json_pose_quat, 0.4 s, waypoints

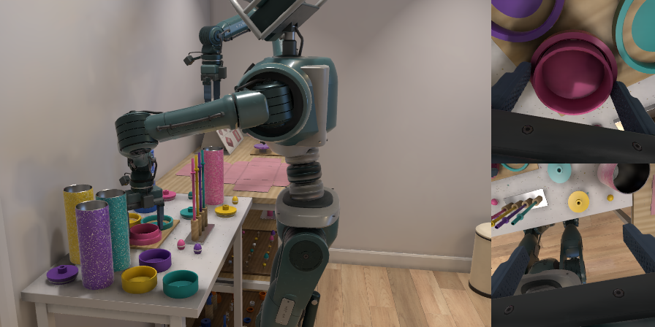R 291 -199 390, 0 0 -100, 0 -100 0, 110. L 444 59 44, 0 1 -100, -71 -71 -1, 94. Base. Camera -74 1303 587, 16 -95 -25, -99 -17 0
{"right": {"position": [0.291, -0.199, 0.390], "rotation": [0.001, -1.000, 0.000, 0.000], "gripper": 0.110}, "left": {"position": [0.444, 0.059, 0.044], "rotation": [0.006, -0.924, 0.382, 0.000], "gripper": 0.094}, "base": [0.000, 0.000, 0.000]}

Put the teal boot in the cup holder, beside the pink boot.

{"left": {"position": [0.430, 0.070, 0.079], "rotation": [0.005, -0.927, 0.374, 0.000], "gripper": 0.100}}
